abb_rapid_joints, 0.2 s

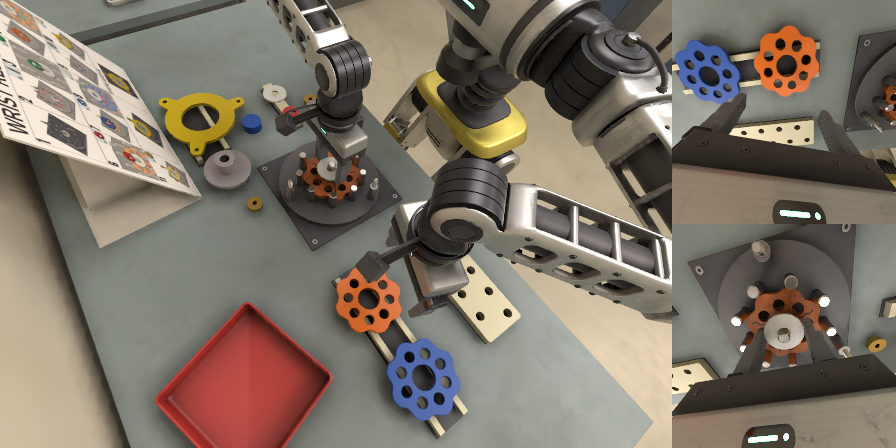R joints 94 4 -99 100 -87 81 -92, 345 60 64, 0 0 -100, 12 -99 0, 53. L joints 89 76 -83 122 -87 95 -147, 354 313 116, 0 0 -100, -24 -97 0, 99. Torso joints 365. Base. Camera 547 384 566, -27 -37 -89, -89 45 8
T_ROB_R: MoveAbsJ [94.2,4.5,-98.7,99.6,-87.4,80.9,-92.3], vmax, fine, tool0;
T_ROB_R: g_MoveTo 52.5;
T_ROB_L: MoveAbsJ [88.6,75.8,-83.0,122.1,-87.3,95.2,-147.3], vmax, fine, tool0;
T_ROB_L: g_MoveTo 99.4;
Set_torso [364.6];
Set_base [0.0,0.0,0.0];

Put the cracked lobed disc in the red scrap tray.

T_ROB_R: MoveAbsJ [97.1,5.6,-95.6,100.5,-84.0,83.9,-92.8], vmax, fine, tool0;
T_ROB_R: g_MoveTo 42.5;
T_ROB_L: MoveAbsJ [88.6,75.8,-83.0,122.1,-87.3,95.3,-147.3], vmax, fine, tool0;
Set_base [-0.1,0.0,0.0];
